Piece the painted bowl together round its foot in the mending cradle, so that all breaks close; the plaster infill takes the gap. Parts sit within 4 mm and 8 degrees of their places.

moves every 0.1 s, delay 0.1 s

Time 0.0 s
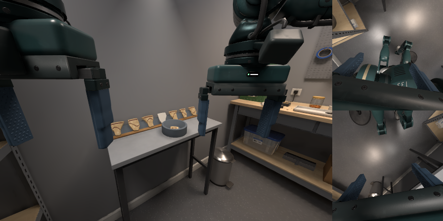C518 R534529300500600500400500505110e596489261 L465522283499600500600501495110e398490258 E503518

hold
R500498500 L500498500
R500494500e500494500 L500494500e500494500
R500489500e500488500 L500489500e500488500
R500483500e500483500 L500483500e500483500
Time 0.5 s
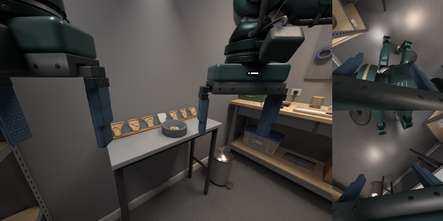C518 R534529300500600499400500505110e596490261 L465522283499600500600501495110e398491258 E503518

R500478500e500480500 L500478500e501480500
R500474500e499478500 L500474500e502478499
R500477500e499479500 L500477500e501478499
R500480500e500480500 L500480500e500479500
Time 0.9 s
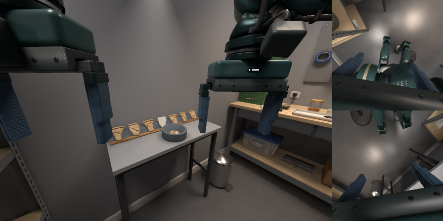C518 R534527300500600500400500506110e595490261 L465520283499600500600501495110e399491258 E503518

R500481500e500480500 L500481500e500480501
R500480500e500480500 L500480500e500480500
R500479500e500480500 L500479500e500480500
R500480500e500480500 L500480500e500480500
